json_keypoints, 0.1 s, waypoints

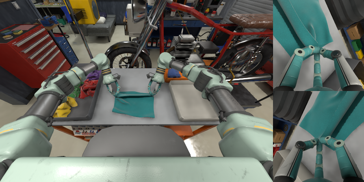R 491 -118 958, -56 26 -79, 82 1 -58, 4, tips 0 -6 146, 11 6 145, -8 8 146. L 485 155 954, -55 -27 -79, -82 0 57, 0, tips 0 4 146, 7 1 141, -6 -9 144. Base. Head 0 52. Camera 104 0 1488, 61 0 -79, 0 -100 0
{"right": {"points": [557.9, -149.3, 1052.3, 481.0, -117.8, 964.8, 500.7, -117.6, 950.9], "thumb": [0.0, -6.0, 146.2], "index": [11.4, 5.7, 145.3], "middle": [-8.0, 8.1, 145.9]}, "left": {"points": [551.5, 187.7, 1049.0, 477.3, 155.2, 959.9, 493.7, 155.3, 948.5], "thumb": [0.0, 4.5, 145.6], "index": [7.2, 1.1, 141.4], "middle": [-6.1, -9.0, 144.3]}, "base": [0.0, 0.0, 0.000], "head": [0.000, 0.907]}

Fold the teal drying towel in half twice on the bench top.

{"right": {"points": [565.4, -146.3, 1030.3, 485.2, -117.3, 944.0, 515.1, -116.9, 923.9], "thumb": [0.0, 15.4, 132.3], "index": [-12.6, -7.3, 127.7], "middle": [16.5, -10.0, 126.0]}, "left": {"points": [558.9, 185.2, 1028.4, 479.9, 155.3, 941.6, 507.4, 155.5, 922.9], "thumb": [0.0, -14.8, 132.9], "index": [-11.0, 6.6, 129.1], "middle": [14.7, 8.9, 127.1]}, "head": [-0.001, 0.907]}
